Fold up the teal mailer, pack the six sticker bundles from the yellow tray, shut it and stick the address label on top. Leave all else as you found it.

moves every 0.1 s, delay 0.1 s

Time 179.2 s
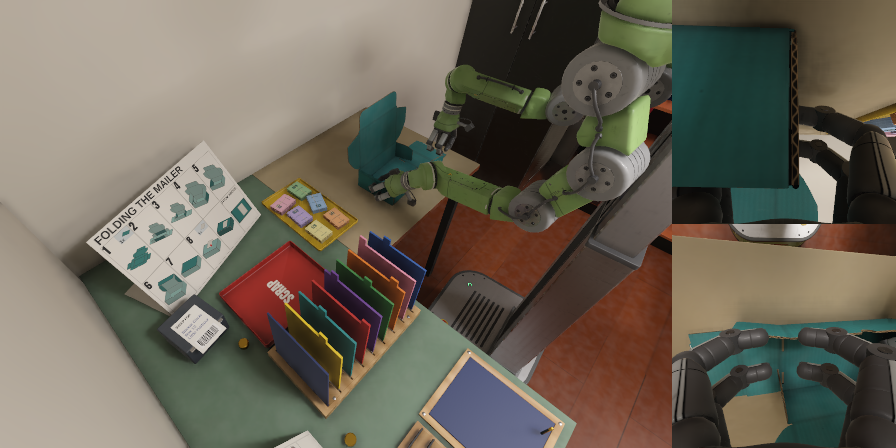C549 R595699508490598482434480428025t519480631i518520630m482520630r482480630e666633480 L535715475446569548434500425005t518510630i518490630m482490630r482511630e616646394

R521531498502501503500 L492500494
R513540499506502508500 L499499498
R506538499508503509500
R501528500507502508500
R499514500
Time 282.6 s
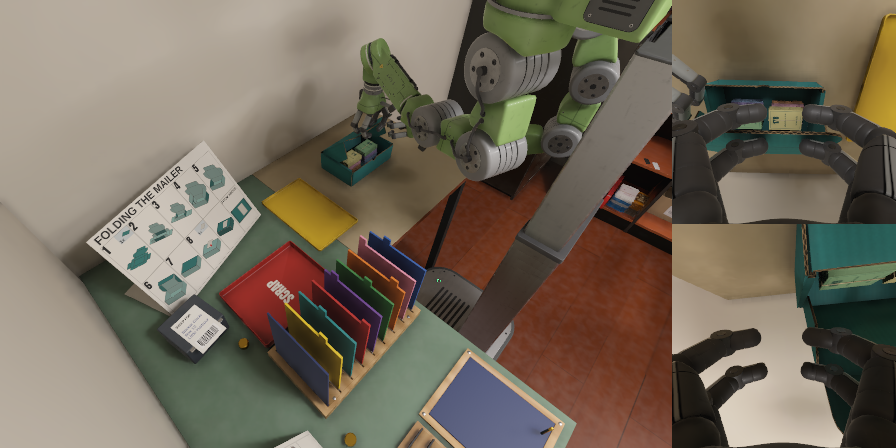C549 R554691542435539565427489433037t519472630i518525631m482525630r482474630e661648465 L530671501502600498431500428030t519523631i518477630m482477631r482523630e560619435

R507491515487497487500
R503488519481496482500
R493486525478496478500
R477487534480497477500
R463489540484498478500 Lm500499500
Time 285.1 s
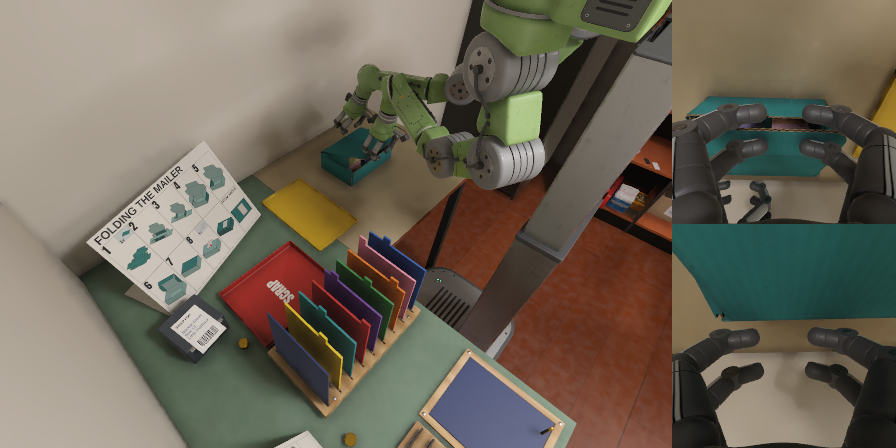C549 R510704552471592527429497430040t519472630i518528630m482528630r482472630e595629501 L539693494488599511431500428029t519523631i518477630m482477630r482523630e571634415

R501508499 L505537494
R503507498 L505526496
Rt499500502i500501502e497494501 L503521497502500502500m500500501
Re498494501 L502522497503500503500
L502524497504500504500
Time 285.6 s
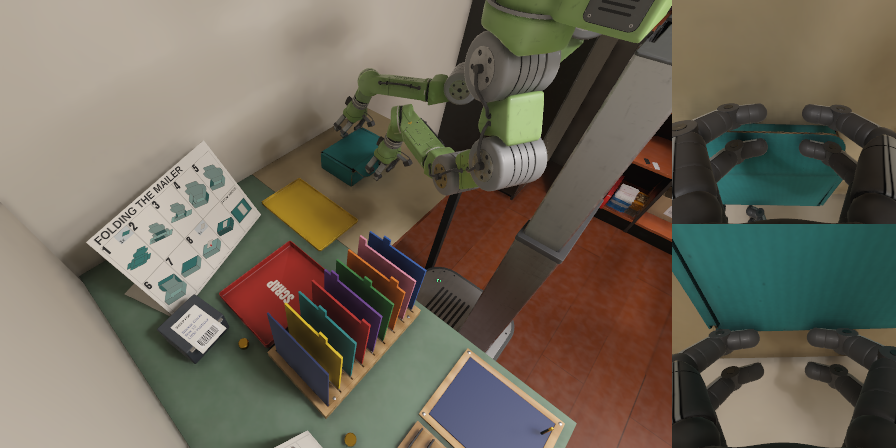C549 R510705552470592527429497430039t519472629i518527629m482528630r482472630e594628501 L541708492483597516431500427029t519523631i518477630m482477629r482522629e573637412

R502507499t500499502i500501503 L501524498505500505500m500498503r500502502
Rt500499502 L500517499505500505500r500502503
Ri500502503 L498507502505500505500m500497502
L495501506504500504500
Ri500503503 L492499508r500500499
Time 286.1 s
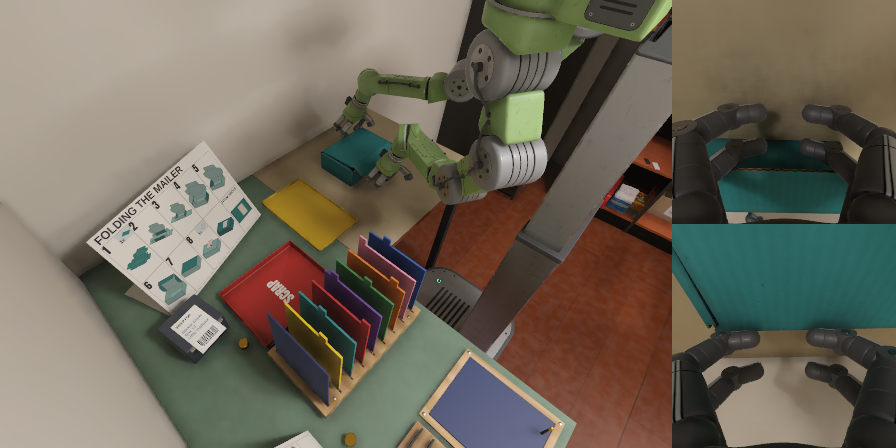C549 R510705552470592527429497430038t518472630i518527629m482528630r482472630e594626501 L542718492474594524431500428029t519523631i518477630m482476632r482524631e574640407

Rt501499502i500503503 L491496510501499501500
L491495510m500501500
Ri500504503 L491493509
Rt500498502i500504503 L492490508m500502499
L494488506499499499500
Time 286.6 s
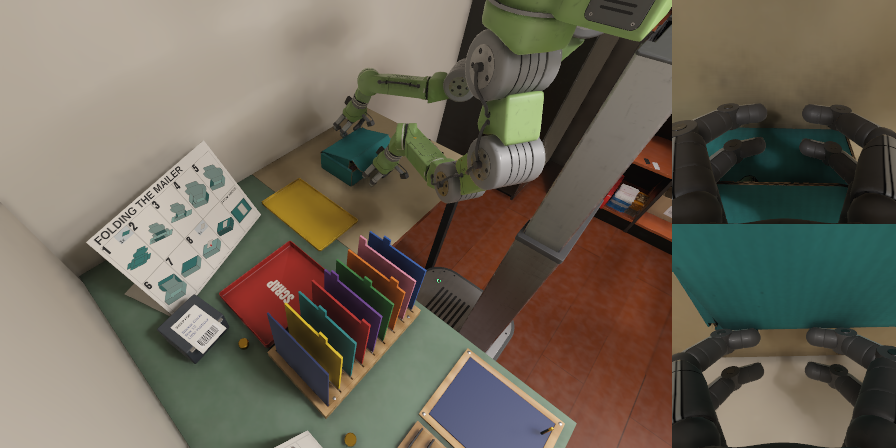C549 R510705552470591527429497430039t519473630i518528631m482528630r482472630e593626501 L537716496472592527431500428030t519523631i518477630m482475632r482523631e573640409

Ri500502501 L496487505498499498500m500503499
L498485504496499496500
L498484502495499495500
L498483502494498494500m500502500
L497484503494498494500
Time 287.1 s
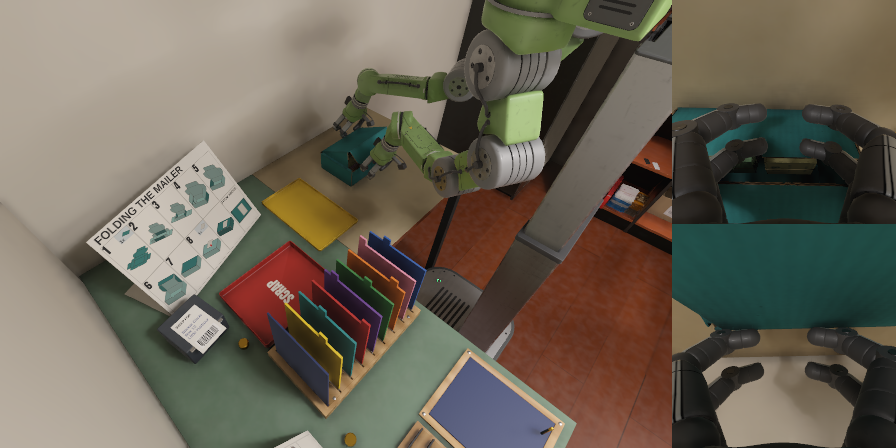C549 R509705552470591527429497430040t518472631i518528631m482528630r482472630e593626501 L536709497476594524430500428030t519523631i518477630m482477631r482523631e573638412

L494489506494499494500
Rt500498501 L491495509494499495500
L488499511
Ri500502500 L489502511498499498500
L492503508
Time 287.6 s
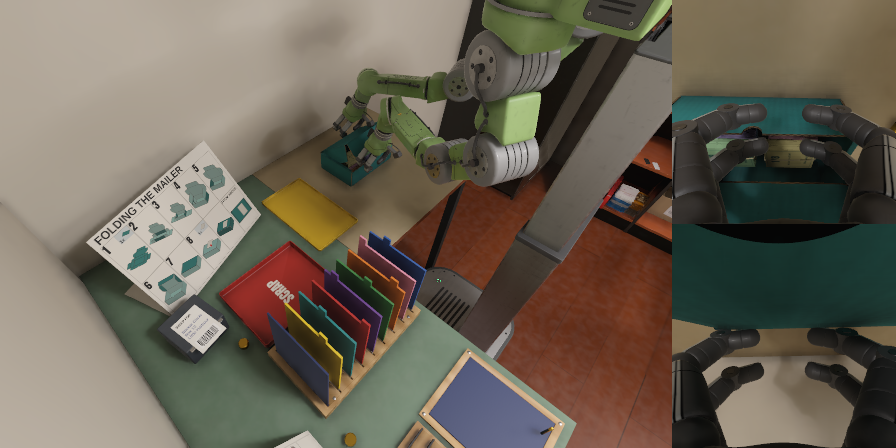C549 R509705552470592527429497430040t518472631i518528631m482528630r482472630e593626501 L533705500483597515430500428030t519523631i518477630m482478631r482523631e569636421

Rt500498501 L496505504r500499500
L498506502
L499507500m500499499
hold
hold
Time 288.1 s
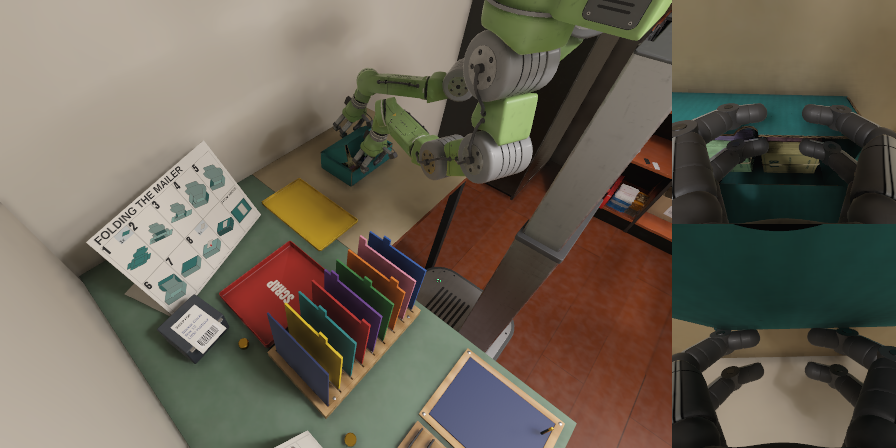C549 R509705552470592527429497430040t518472630i518528630m482528630r482472630e593626501 L531708502484598515431500428029t519523631i518477630m482478631r482523630e567636424

hold
R503500499
R503493500499500499500 Lm500500501
R504485499498500497500i500501501
R507479497495500495500t500500499
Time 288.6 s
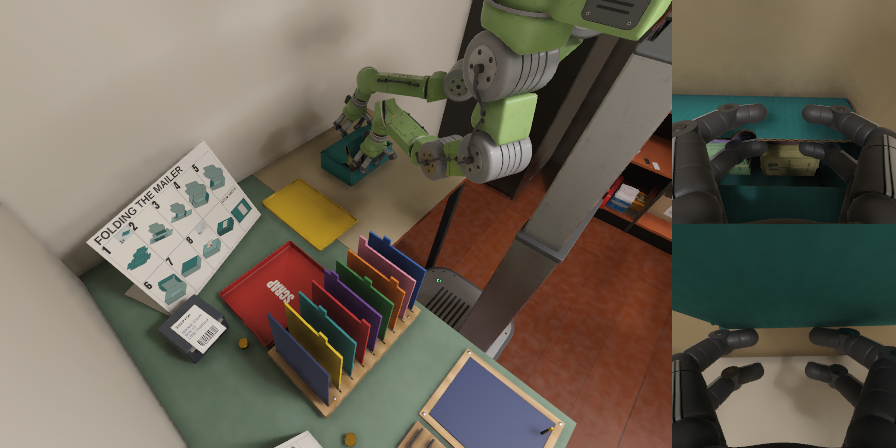C549 R510703552472592526429498430043t518471632i518530631m482528630r482472630e594626501 L530709502484598515431500428029t519523631i518477630m482476630r482523630e567636424

R516479490492500492500t500501499i500499499 Lm500501500
R524480483490500490500i500498499
R524487482491500491500 Lr500501500
R520495485494500493500t500501500
R514502489
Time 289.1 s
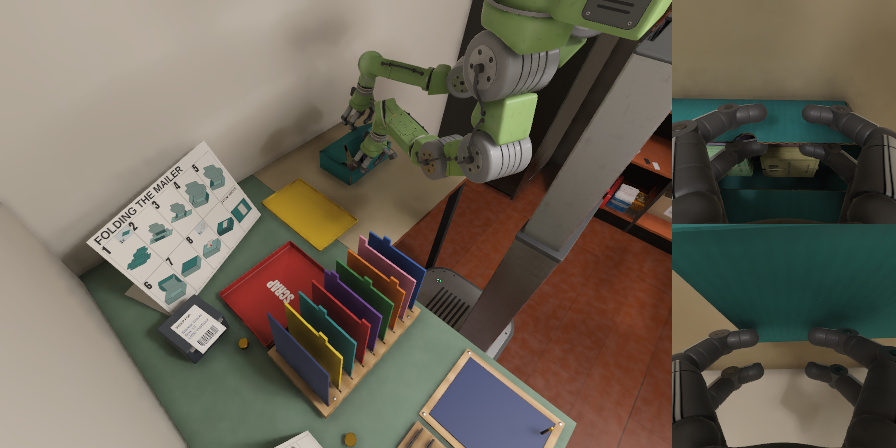C549 R520694545485598513428498430041t518471631i518528631m482528630r482472630e596623501 L530709502484598515431500428029t519523631i518477630m482477631r482523630e567636424

R508506493498500498500
R507511494
R507513493
R508514493
R508515493i500501502 Lr500499500
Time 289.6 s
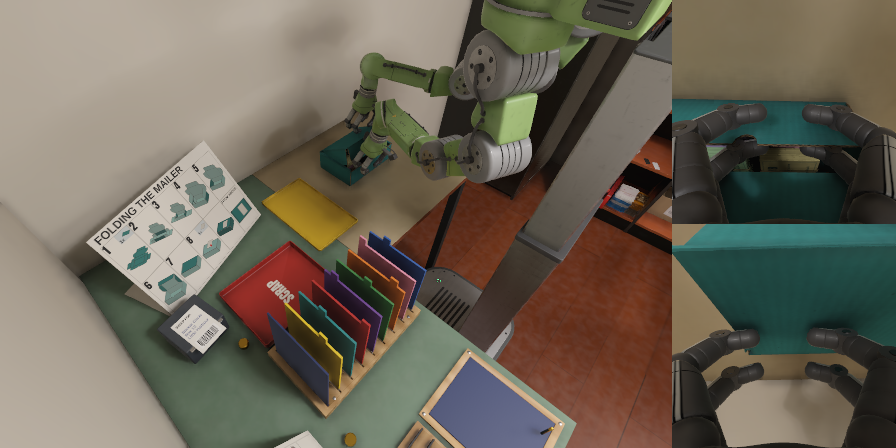C549 R523696542487599511428498430039t518472630i518527629m482528630r482472630e597624500 L531709502484598514431499428029t519523631i518477630m482478631r482524630e567636424

R507515494 Lm500499500
R506513495
R504509497 L501495500
R504508497t500499501i500502502 L502491499m500499500
L503489498
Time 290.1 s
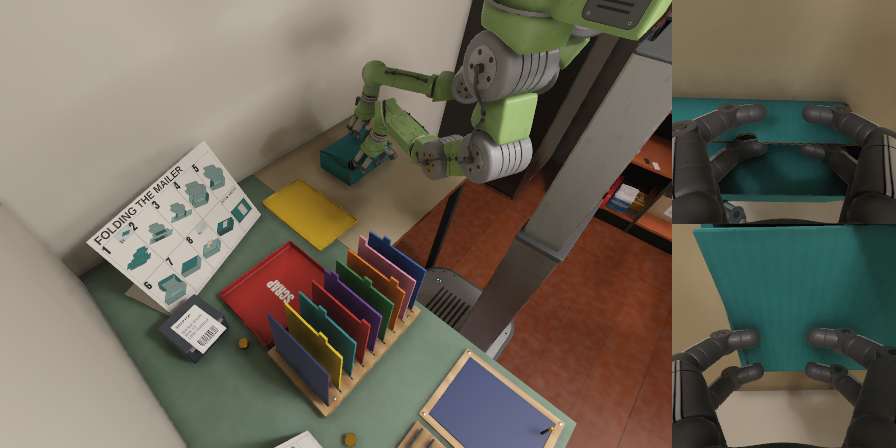C549 R525701541487599511428498430039t518472630i518527630m482528630r482472630e599627499 L531708502485598514431500428029t519523631i518477630m482477631r482523631e567636424

R504506498 L504489497
R503506498 L509488491
R503506498i500502502 L510487483
R503506498 L497484475
R503507498 L481480469
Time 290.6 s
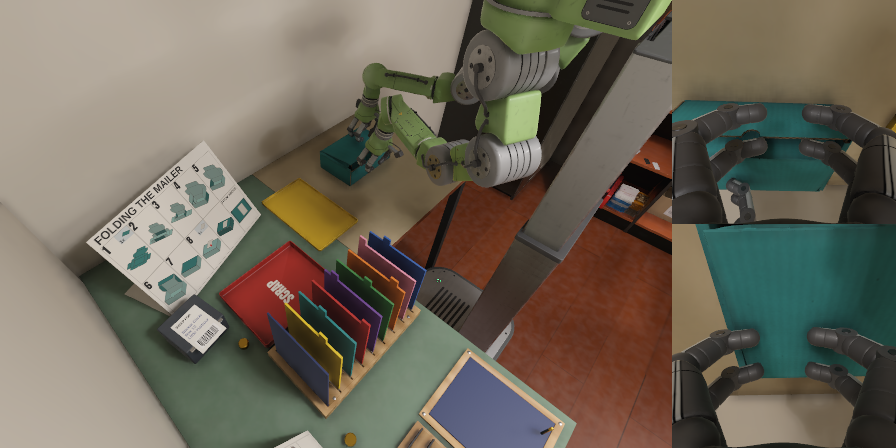C549 R525703540487599510428498431040t518472631i518528631m482528630r482472630e599627499 L534702496484598515431500428029t519523631i518477630m482476631r482523631e570635418

R502508498 L470478467m500501500
R502508498i500502501 L464478469e499500490
R502508499 L458480473
R502506499 L456483477
R501505499 L462487482
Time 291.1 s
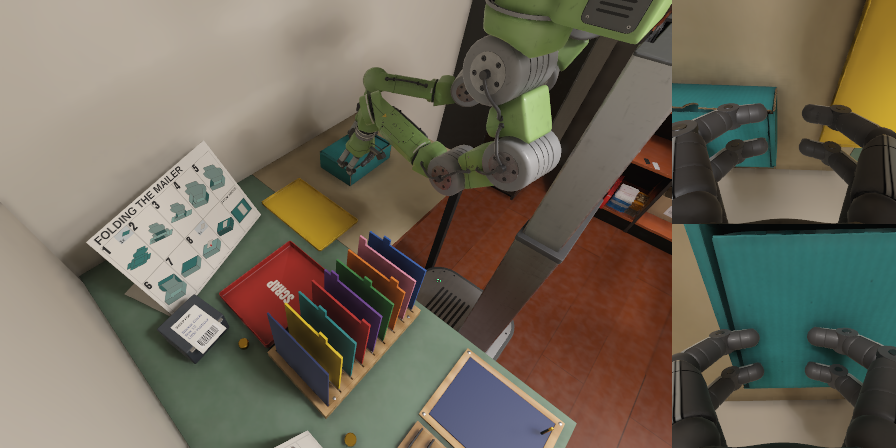C549 R526707540487599510428498430041t518472631i518528631m482528630r482472630e599629499 L515691480485598515431501428029t519523631i518477630m482477631r482523631e570634410

R501503499t500501500 L471491486
R501495500t500501500 L484495492
R501486500 L495498498
R501474500i500501500
R502469499i500499499
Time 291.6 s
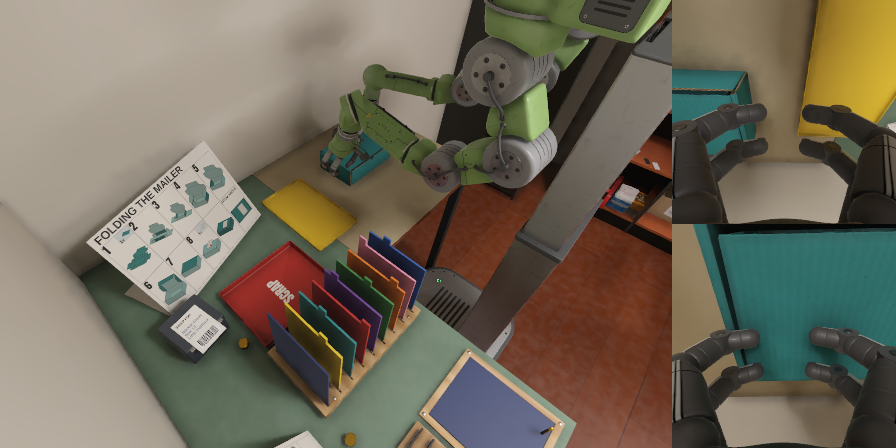C549 R526703540488599510428498430041t518472630i518530632m482528630r482472630e600628498 L504688475485598515431500428029t519523631i518477630m482477631r482523631e567633412

R502479499
R501492499
hold
hold
hold
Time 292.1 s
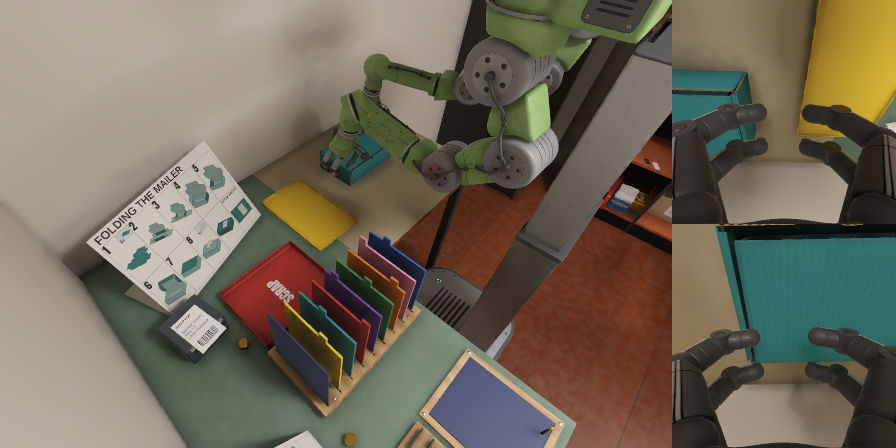C549 R526696539487599511428498430041t518472630i518529631m482528630r482472630e601627498 L505688475485598515431500428029t519523631i518477630m482477631r482523631e567633412

hold
B500504500
B498515500
B495529500
B493539500
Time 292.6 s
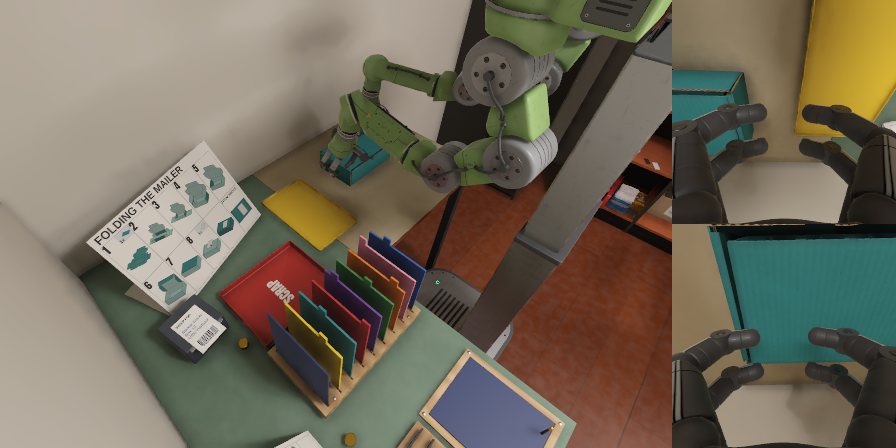C549 R524696537487599510428498430041t518472630i518529631m482528630r482472630e599627496 L503687473484598514431499428029t519523631i518477630m482477631r482523631e565633410

B493544500
B494541500
R501500500 B495531500
B498515500
hold
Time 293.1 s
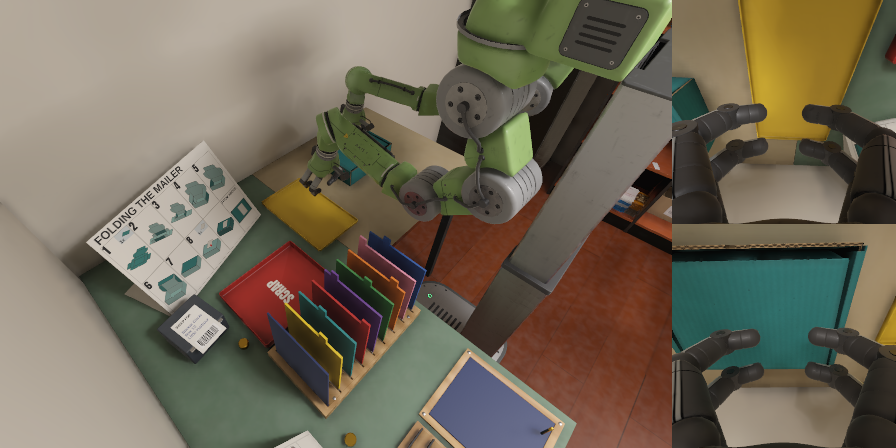C549 R510695517488599512428500430041t518472630i518529631m482528630r482472630e587627478 L489688453485598515431501428029t519523631i518477630m482477631r482523631e553633393

hold
hold
hold
hold
hold
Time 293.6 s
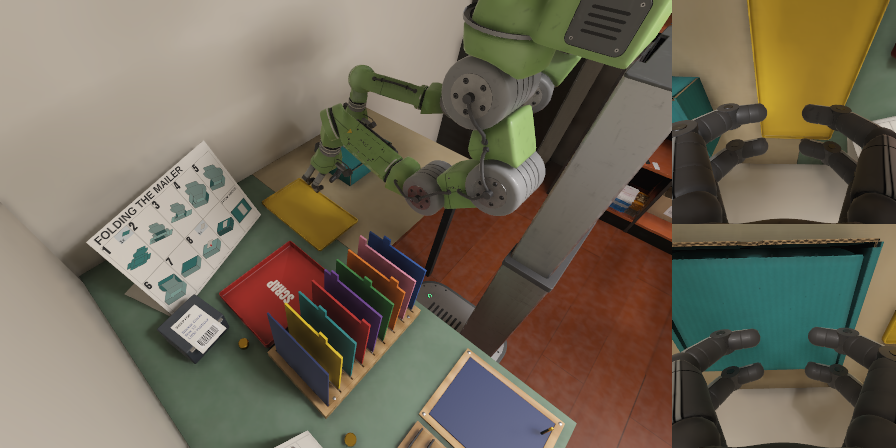C549 R513696521487599510428498430041t518472630i518529631m482528630r482472630e587627478 L491687456484598514431499428029t519523631i518477630m482477631r482523631e553633392

hold
hold
hold
L491496493501498500500
L476493482502496500500
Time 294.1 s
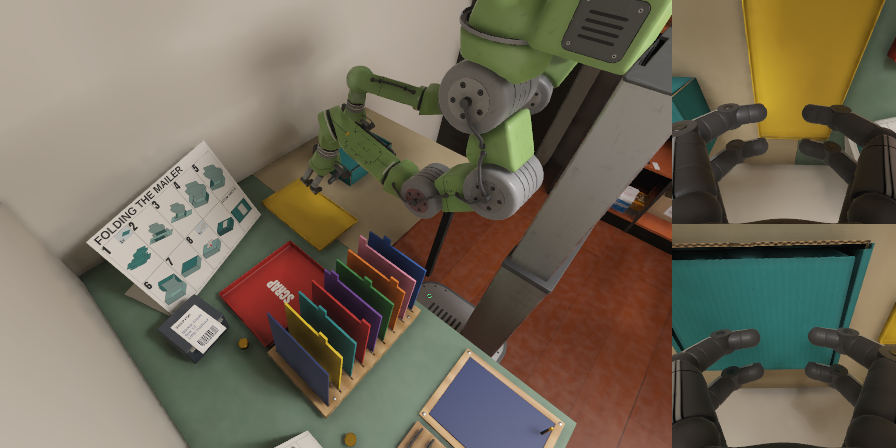C549 R512696520488599511428498430041t518472630i518529631m482528630r482472630e586627478 L490688455485598515431500427029t519523631i518477630m482477631r482523631e552633392

L462490471502495499500
L453488464502494499500
L449487462503492499500
L449487461503491499500
L451486458504490499500
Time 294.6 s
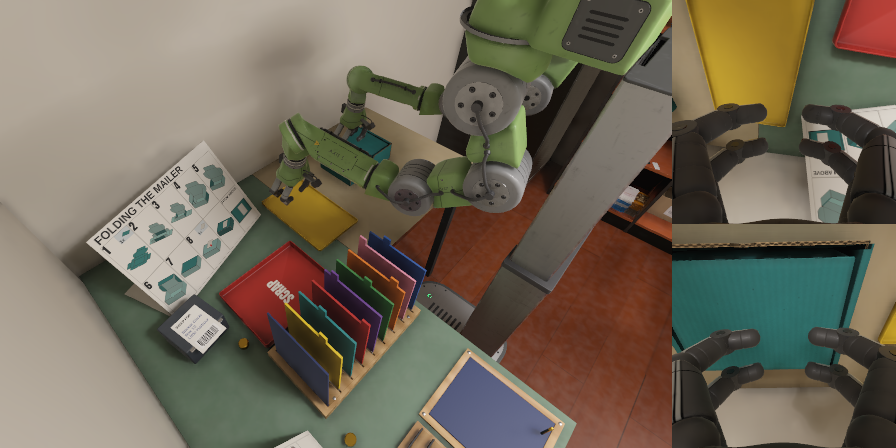C549 R512696519488599511428498430041t518472630i518529631m482528630r482472630e587627478 L467682438485597518441506420029t519523631i518477630m482477631r482523631e545631393

L454486455505487499500
L460487449506484498500
L466488444507482498500
L472491440508479498500
L478493438509476497500
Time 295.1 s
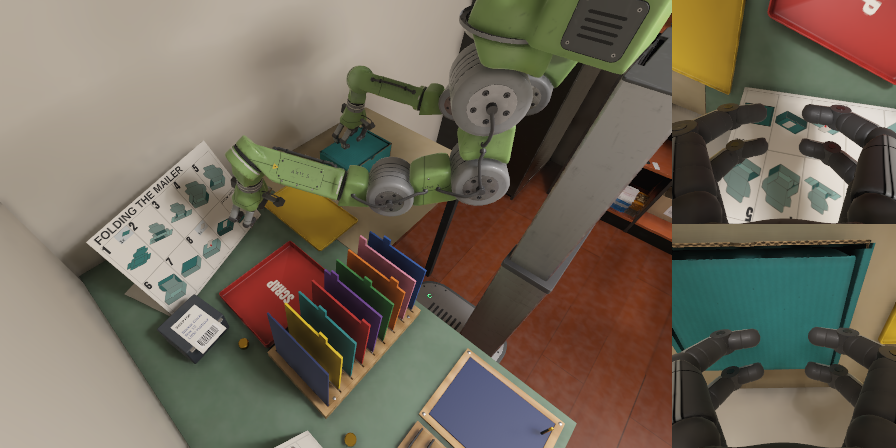C549 R512696520488599511428498430041t518472630i518529631m482528630r482472630e587627478 L444676411483595526466519408029t519523631i518477630m482477631r482523631e530627388

L482496437509475496500
L484498437509475496500
L487502438509475497500
L490506439510476497500
L493510441510476497500
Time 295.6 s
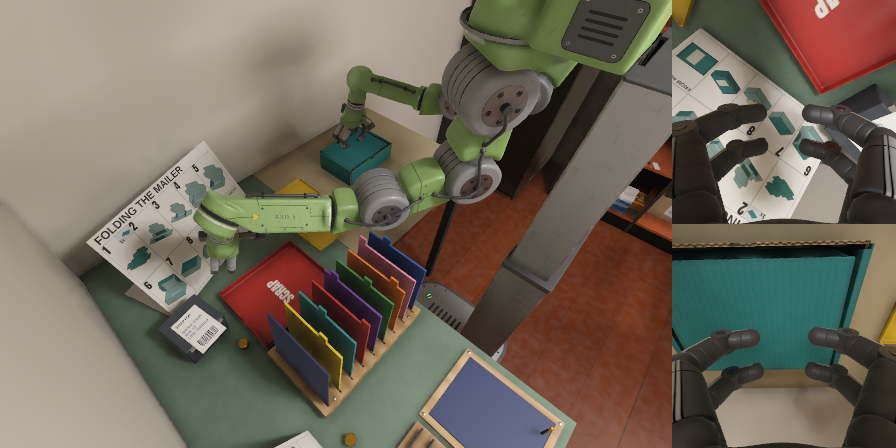C549 R512696520488599511428498430041t518472630i518529631m482528630r482472630e587627478 L435675378476591534512538408029t519523631i518477630m482477631r482523631e524624376

L494512443509476497500
L496514444508476497500
L497516445509477497500
L498519451509479498500
L498523459508482499500
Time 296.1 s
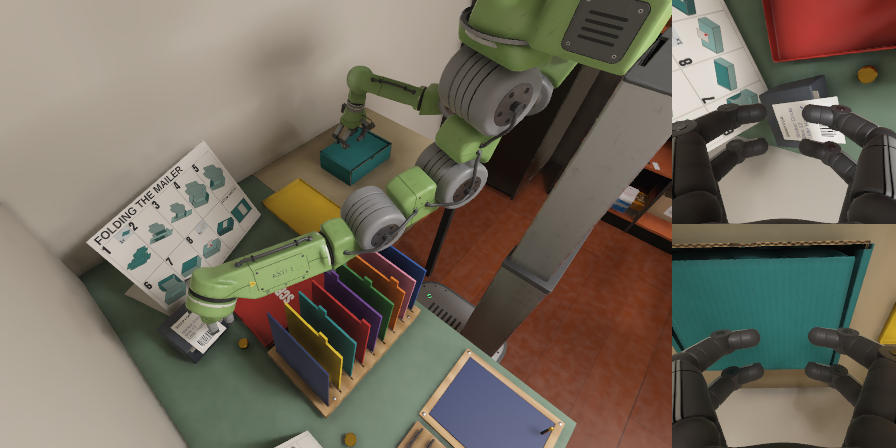C549 R512696520488599511428498430041t518472630i518529631m482528630r482472630e587627478 L431684346465585539554553435029t519523631i518477630m482477631r482523631e518622359

L500528475507489502500
L502530489506495505500
L504531497505499506500
L504527500503500506500
L503517501
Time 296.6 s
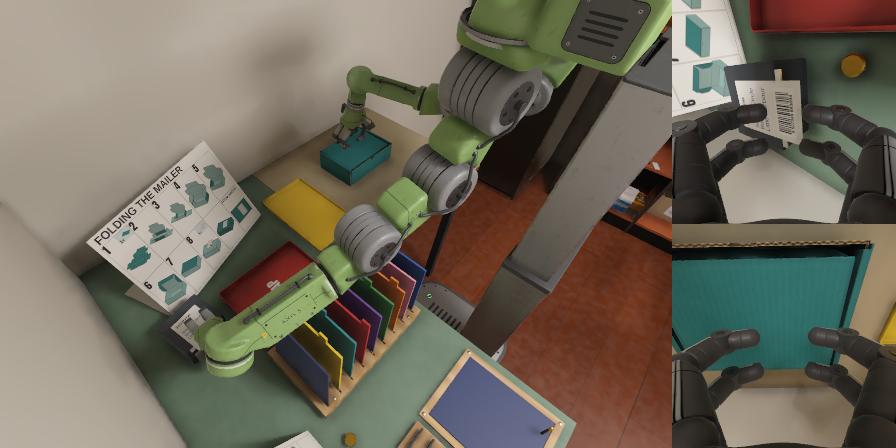C549 R512696520488599511428498430041t518472630i518529631m482528630r482472630e587627478 L431700339456577545557563447029t519523631i518477630m482477631r482523631e516625352

L502505501500500501500
hold
L501499501
hold
hold
L498501503
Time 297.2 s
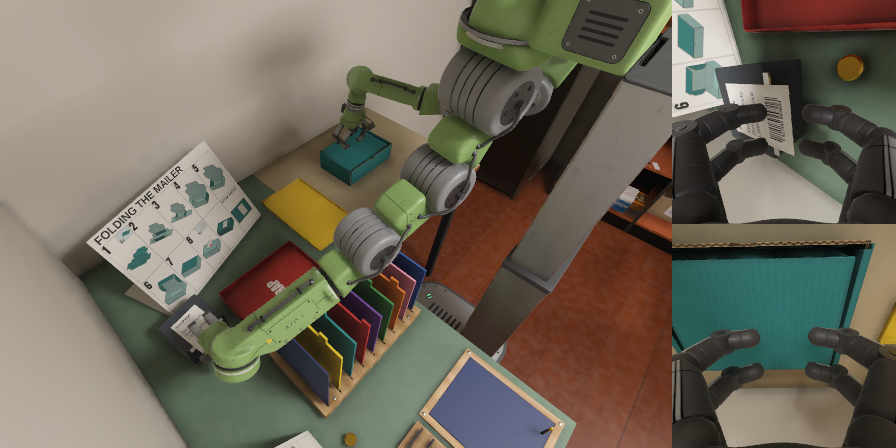C549 R512696520488599511428498430041t518472630i518529631m482528630r482472630e587627478 L431702339455577545556564447029t519523631i518477630m482477631r482523631e516626352

L495504506
L494506507
L494505507
L497502504500500501500
L500500501
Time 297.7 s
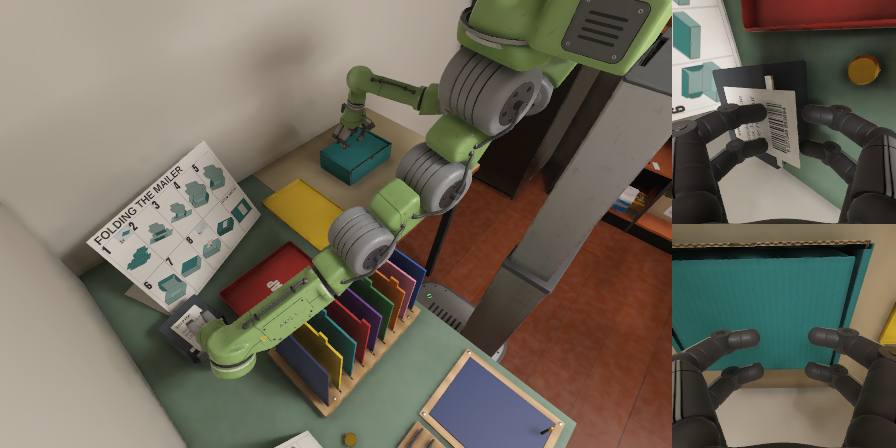C549 R512696520488599511428499430041t518472630i518529631m482528630r482472630e587627478 L428705342455577546556564447029t519523631i518477630m482477631r482523631e513625352

hold
hold
hold
hold
Lt500495500i500505500m500505500r500495500
hold
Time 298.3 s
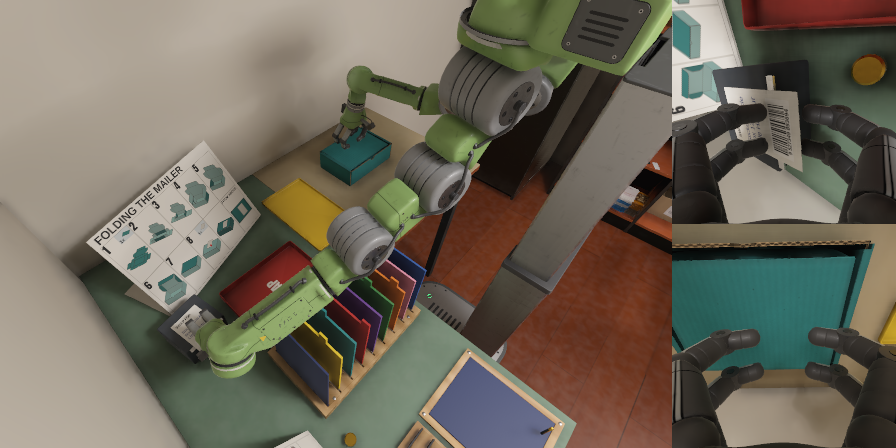C549 R512696520488599511428498430041t518472630i518529631m482528630r482472630e587627478 L428705342454577545556564447029t519523631i518477630m482477631r482523631e513625352

Lm500505500r500495500
Lt500497500i500505500m500505500r500495500
Li500505500m500505500r500495500
Lt500497500m500505500r500495500
Lt500497500i500505500m500505500r500495500
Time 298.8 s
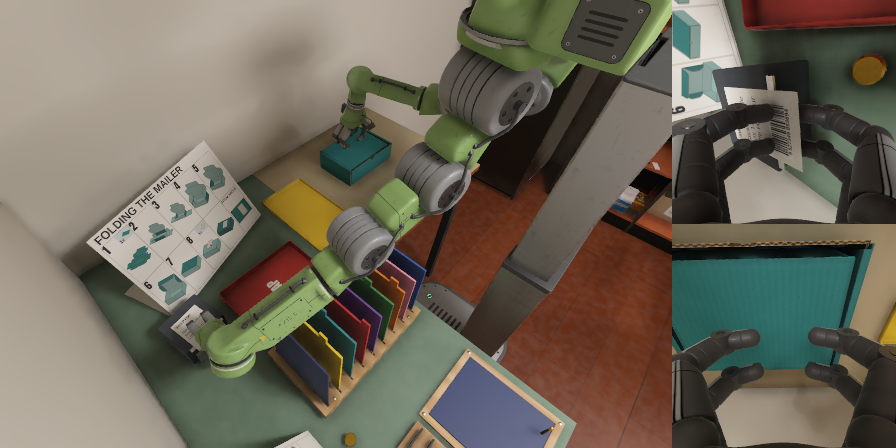C549 R512696520488599511428498430041t518472630i518529631m482528630r482472630e587627478 L428705342454577545556564447016t519517631i518485630m482485631r482515631e513625352

Lt500496500i500505500m500500499r500495500
Lt500496500i500500501m500499500r500500499
Lt500496500i500499500r500501499
Lt500495500
hold
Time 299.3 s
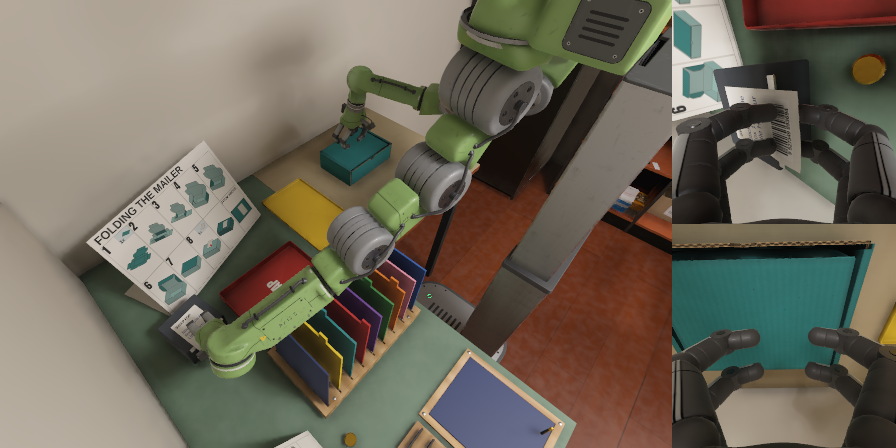C549 R512696520488599511428498430041t518472630i518529631m482528630r482472630e587627478 L428705342454576546556564448010t519512631i518486631m482486631r482513631e513625351

Lt500497497i500506497m500506497r500495497
Li500507497
Li500508497m500506497r500495498
L501496501t500499499
L500490502499500499500t500499500m500503499
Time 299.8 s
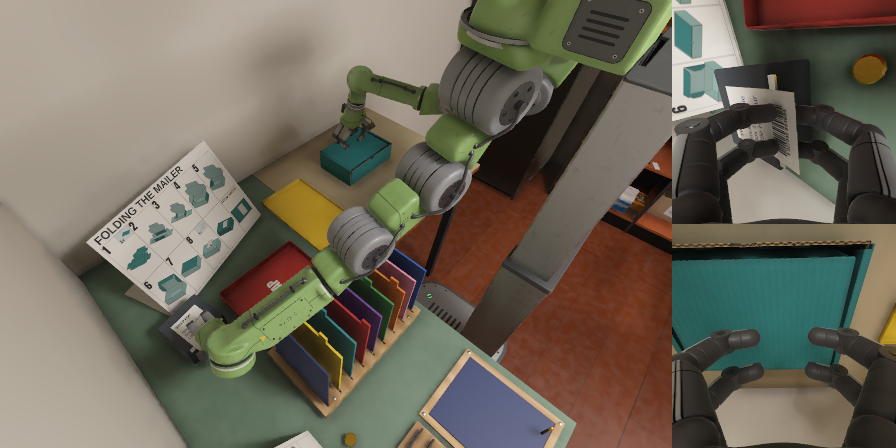C549 R512696520488599511428498430041t518472630i518529631m482528630r482472630e586627478 L427704342454576546556565448007t519509629i518486630m482488629r482511629e513625352

L498484503498500498500
L495481505498500498500t500498500i500504498m500504499r500496499
L493479507498500498500t500497500i500503499m500504499r500495499
L491478508498500498500t500497500i500504499m500505499r500495498
L489478509498500498500i500506497m500504498r500493497
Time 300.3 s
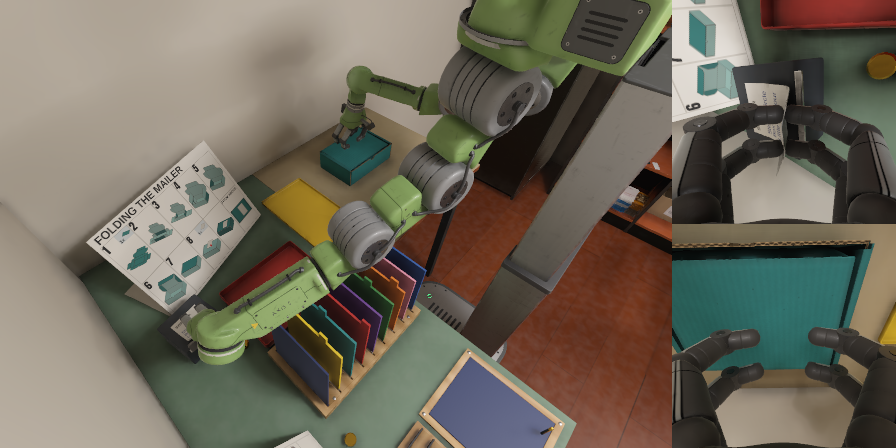C549 R512696520488599511428499430041t518472630i518529631m482528630r482472630e587627478 L425697344457579543558561446000t519507629i518493628m482493628r482508629e513623354

L488477509t500496498i500508496m500506497r500493497
L489475508499500499500t500495498i500508496m500507497r500492497
L490471507499501499500i500509495m500508496r500492496
L492468505t500494497m500509495r500492495
L495469504500500500500i500510493r500491494
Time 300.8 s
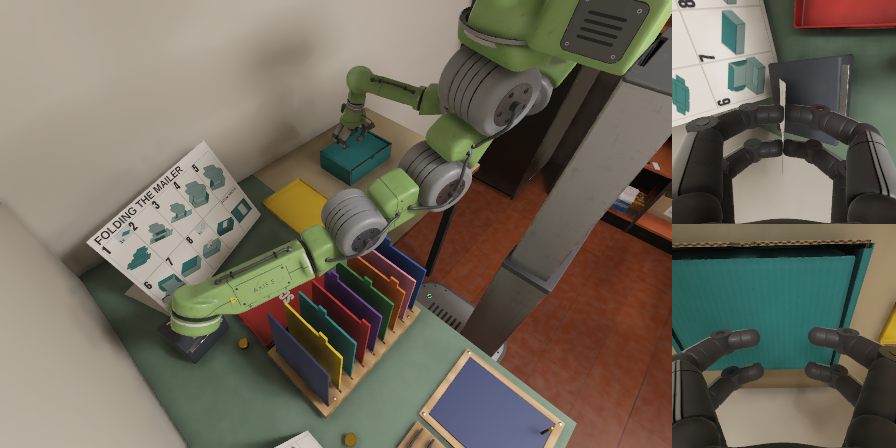C549 R512696520488599511428499430041t518472630i518529631m482528630r482472630e587627478 L418684348459582541559558444000t519506630i518494629m482493628r482506629e509618357

L498477503i500511493m500510494r500490494
L500489502t500493496i500512492m500511493r500489493
L501497501
Li500513491m500513492r500488493
Lt500492495i500514490m500513491r500487492
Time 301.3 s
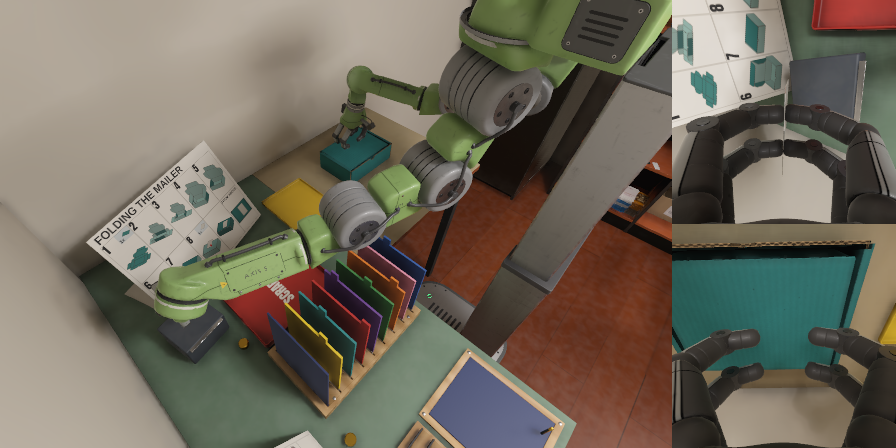C549 R512696520488599511428498430041t518472630i518529631m482528630r482472630e587627478 L416674350459582541560557444000t519506630i518494629m482494628r482506629e509615358

hold
Lt500491495i500515489m500515490r500486491
L502498500
L502498500t500490494i500517487m500516488r500484489
hold
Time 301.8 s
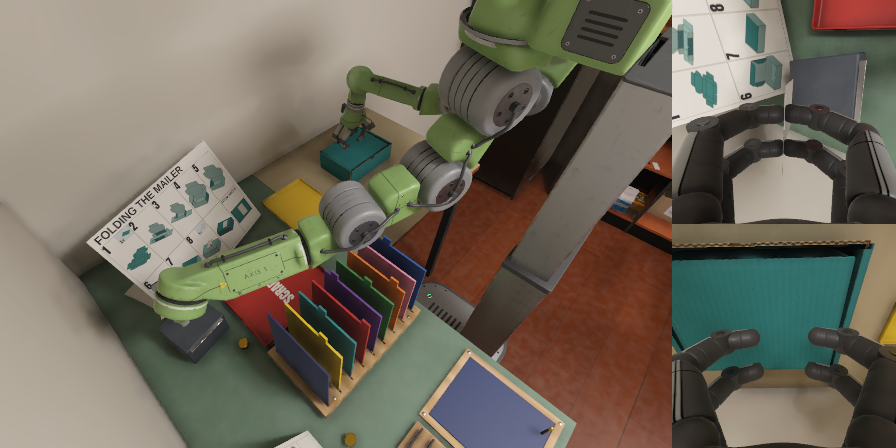C549 R512696520488599511428498430041t518472630i518529631m482528630r482472630e587627478 L416674350459582541560558444000t519506630i518494629m482494628r482506629e509615358

Li500518486m500517487r500483488
hold
R502499500499500501500t500497500i500502499m500503500r500497500 L503498502t500489492i500519484m500519485r500482487
R503496502494500505500 L506496515500501500500
R504492504489500509500i500502500 L510494532t500488492i500521483m500520484r500481486
R505491506486499511500 L515491548500502500500
R506491506485499512500 L519490559t500487492i500522482m500521483r500479485
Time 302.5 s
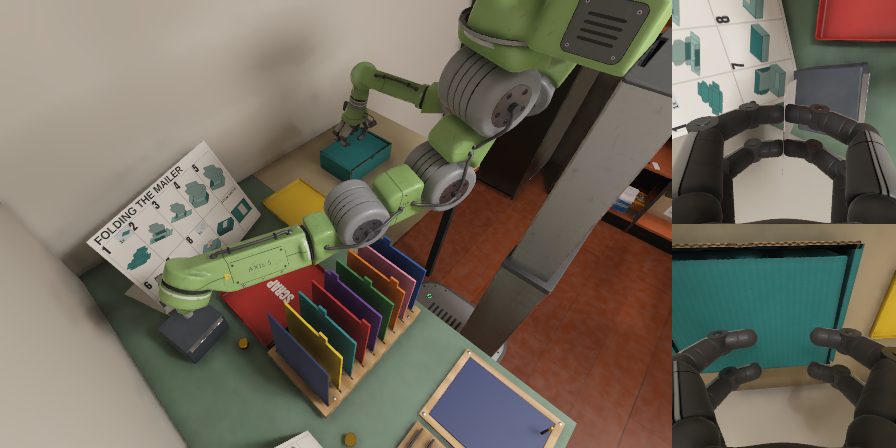C549 R512694520481598503429488431045t518470630i518530630m482530630r482470631e589627480 L418673356460582541559557444000t519506630i518494628m482494628r482506629e512617362

R506491506486500512500 L520490563500503500500t500487491i500522481m500522482r500479484
R505491505486500512500 L519489564501503500500t500486491i500523480m500522481r500478483
R505491504485499512500 L519490564501503500500
R505492504485499512500 L520492564501503500500t500486490i500524478m500523480r500477482
R505492505486499512500 L522493564501503499500
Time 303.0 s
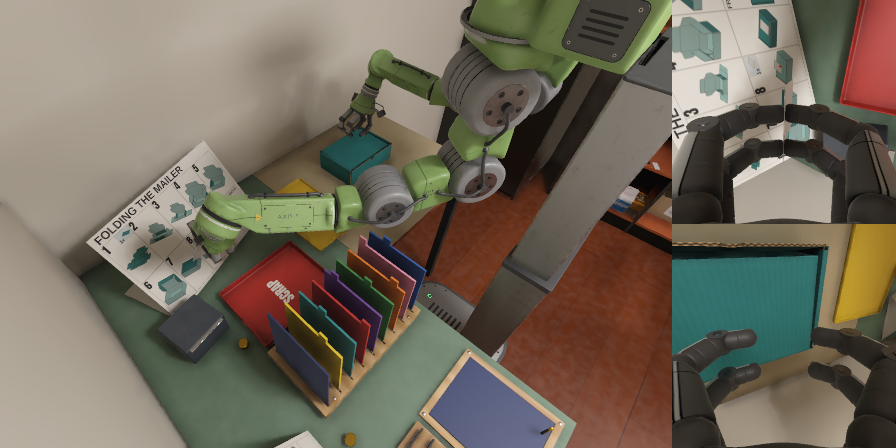C549 R514688522458587474437451440046t518469630i518531631m482530630r482469631e595626488 L429667394461582542556557440000t519506630i518494629m482494628r482506629e529622379

R504491506486500512500 L523494564501503499500t499485489i500525477m500524478r500476481
R505492505486500512500 L525497564501503500500
R505493505487499511500 L528499564501503500500
R503496503492500507500 L529500562501503500500
L528501560501503500500
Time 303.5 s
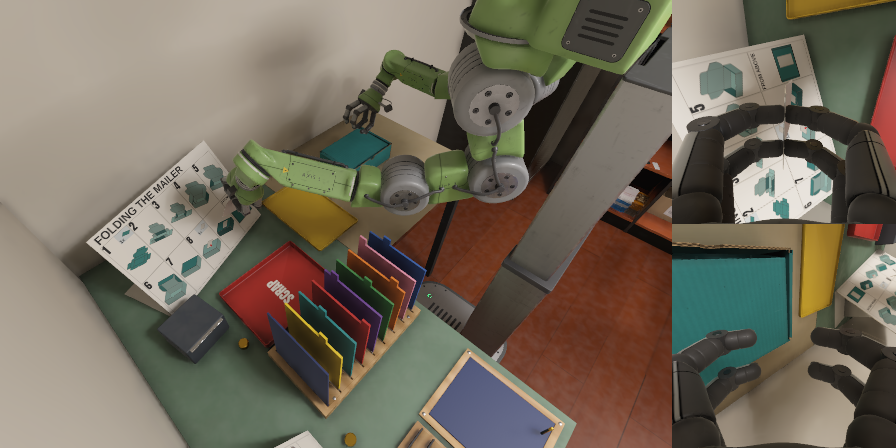C549 R515683525442567454450426455046t518469630i518531631m482530630r482469631e597625496 L442666429464582544554557438000t518506630i518494628m482494628r482506629e539624388

L529502559
R501499498500500500500 L531501558501502500500
L534502555501503500500
L537504552
L540504548500502500500
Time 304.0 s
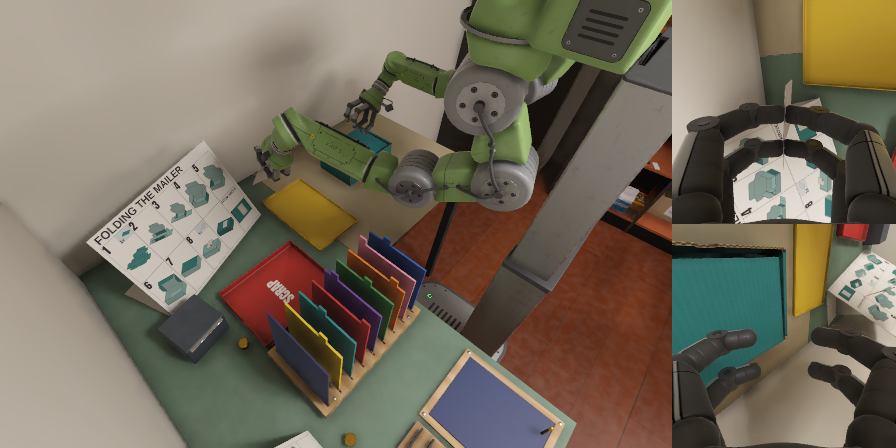C549 R515683525441566453451425456046t518469630i518531631m482530630r482469631e597625496 L457667458465582546552557436000t518506630i518494628m482494628r482506629e544625392

L544505545500502500500t501485490i500525476
L547506542501502500500
L549507540501502500500
L548507538
L548507539501502499500
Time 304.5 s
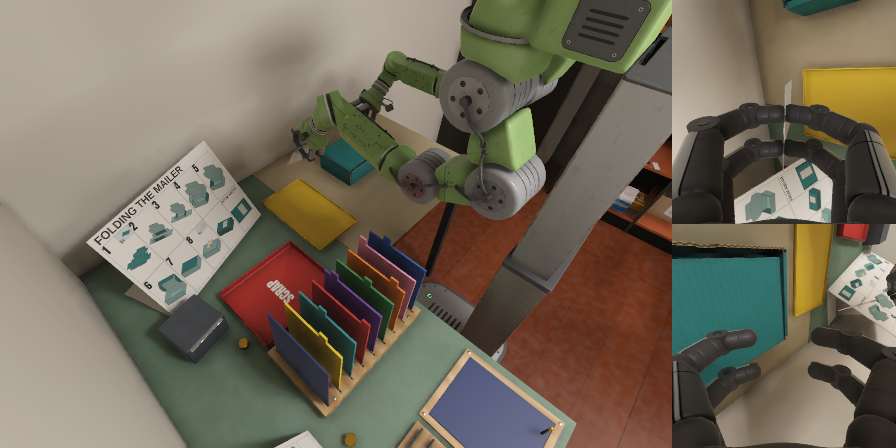C549 R515683525441566453451425456046t518469630i518531631m482530630r482469631e597625496 L482670483466582546550557435000t519506630i518494628m482494628r482506629e551626396

L548508539
L546508537500502500500
L540506531500502500500
L532504524
L518501513
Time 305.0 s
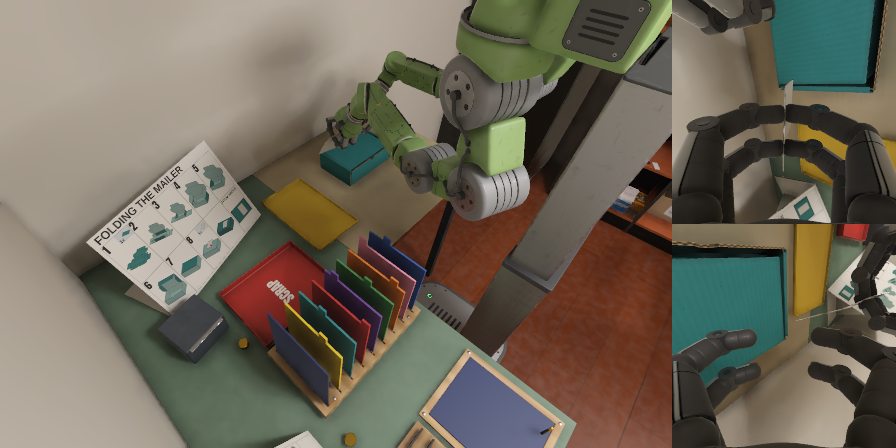C549 R515683525441566453451425456046t518469630i518531631m482530630r482469631e597625496 L506675504467582547548557433000t519506630i518494628m482494628r482506629e553626403

hold
hold
hold
Lt500485491i500525475m500525477r500476482
hold
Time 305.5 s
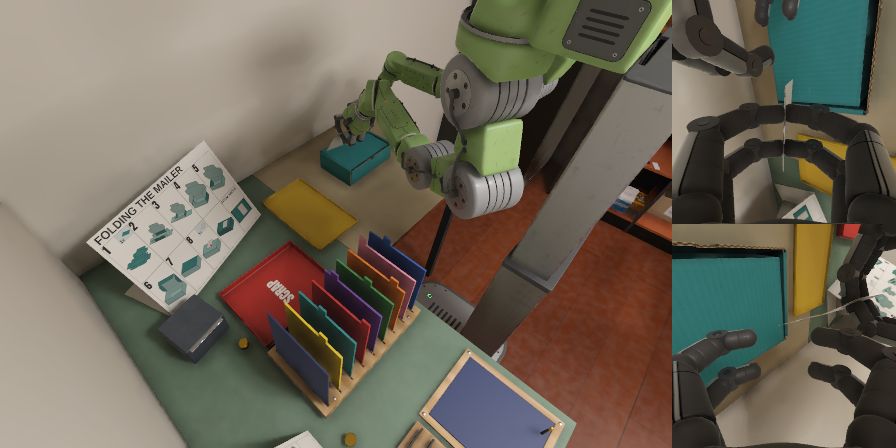C549 R515683525441566453451425456046t518469630i518531631m482530630r482469631e597625496 L511675507468582547548557434000t519506630i518494628m482494628r482506629e554626405

L499500499
R500499498 L498500498
L499500498
hold
hold
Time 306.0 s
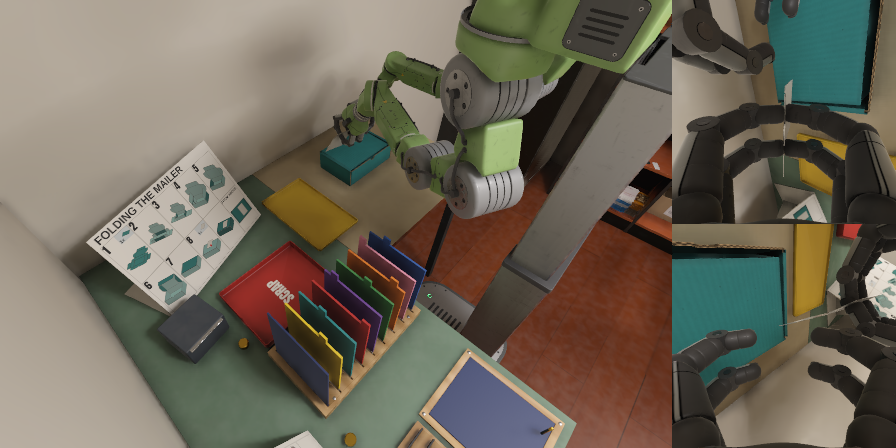C549 R515683525441566453451425456046t518469630i518531631m482530630r482469631e597625496 L510675507468582547548557434000t519506630i518494629m482494628r482506629e554626405

hold
B503494500
B508481500
Lt500486491i500525473 B514468500
B517460500
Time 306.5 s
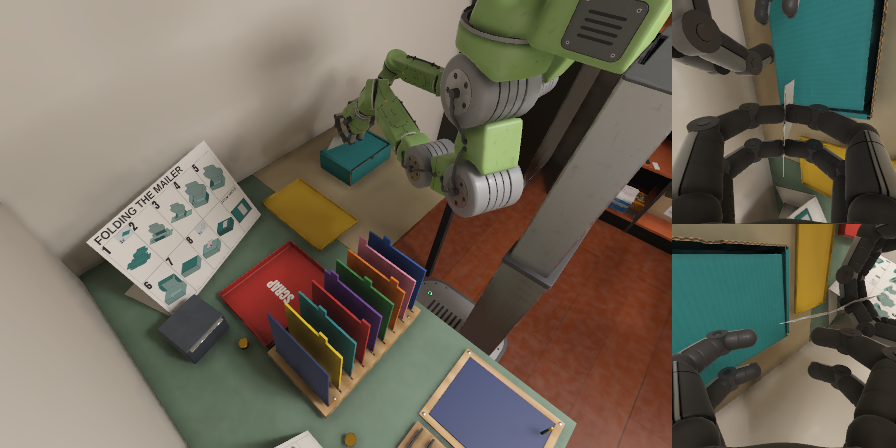C549 R516683528442567454451426455046t518469630i518531631m482530630r482469631e599625500 L511675511468582548548558434000t519506630i518494629m482494628r482506629e555626408

B518457500
B516462500
B512474500
B505490500
hold
